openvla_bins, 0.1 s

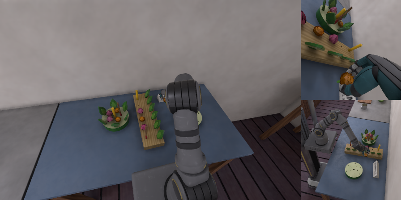R 98 -5 829, 9 52 85, -89 -34 30, 28, tips 13 17 105, 18 57 105, 3 59 105. Base. Camera 743, 0 -68 -74

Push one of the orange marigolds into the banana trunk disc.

146 135 124 128 128 128 42 128 128 128 128 128 128 128 128 128 128 128 128
